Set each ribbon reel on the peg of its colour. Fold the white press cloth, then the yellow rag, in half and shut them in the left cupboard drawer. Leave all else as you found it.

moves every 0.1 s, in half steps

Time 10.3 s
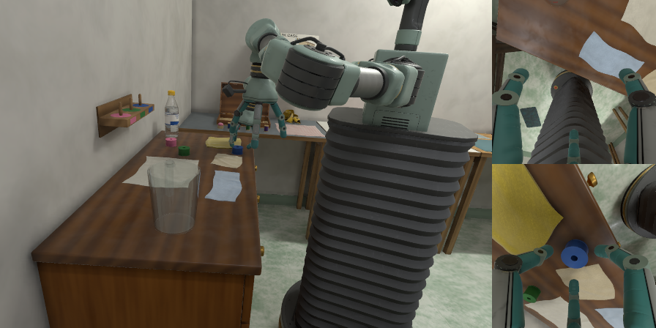C521 R499598558480598501543510410072t500456646i538522646m462522646e562520602 L513557448500600500418501557142t500582647i571459647m429459647e531513382

R501534501
hold
hold
hold
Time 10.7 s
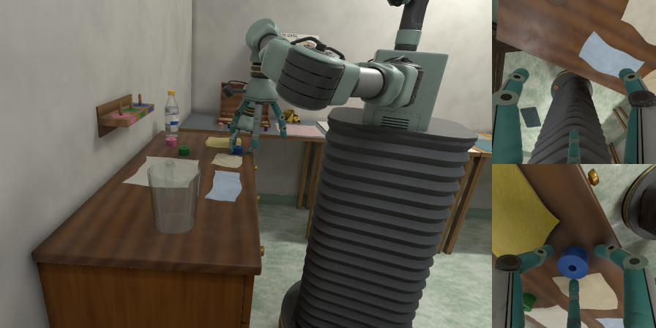C521 R499602558480598501543510411072t500456646i538522646m462522646e562523602 L513557448500600500418500557142t500582647i571459647m429459647e531513382

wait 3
R504494501
hold
hold
R504496501
hold
hold
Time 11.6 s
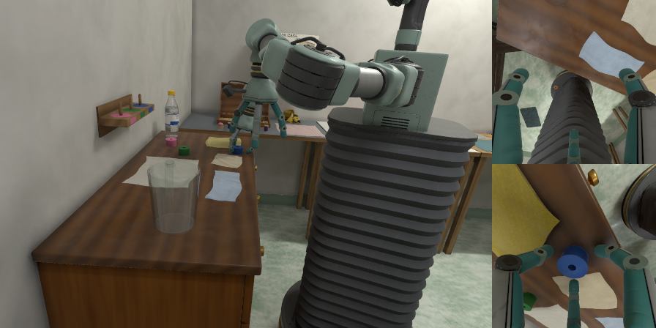C521 R499602558479598501544510411072t500456646i538522646m462522646e562523602 L513557448500600500418500557142t500582647i571459647m429459647e531513382

hold
R504500501t500508500i493496500m507496500
Rt500512500i490494500m510494500
R504502501t500512500i490494500m510494500
R503502500t500511500i489494500m511494500
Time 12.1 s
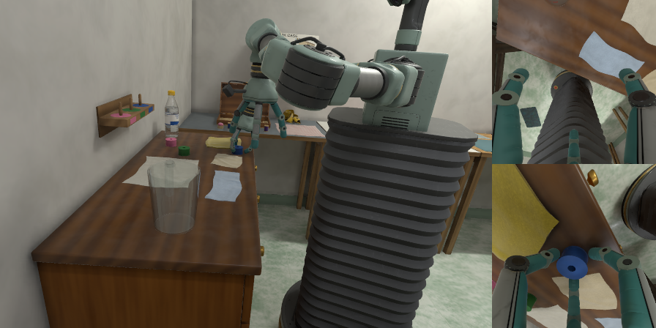C521 R499602558479598501544510411049t500468646i529516647m471516647e562523602 L513557448500600500418500557142t500582647i571459647m429459647e531513382

Rt500501500i497499500m503499500
R503498500t500505498i492496497m508495497
R501494501t500511495i485492493m515491493
R501490501t500515494i481489491m519489491
